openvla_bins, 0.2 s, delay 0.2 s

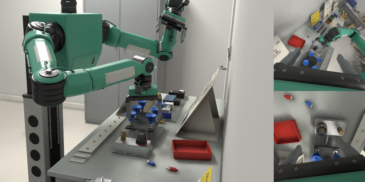R 30 96 1247, 5 93 37, -100 4 3, 110. L 149 -252 1383, -18 78 -60, -92 -35 -19, 110. Base. Camera 575, 3 -97 -26

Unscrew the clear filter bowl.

126 133 125 121 135 135 255 128 128 128 128 128 128 255 128 128 128
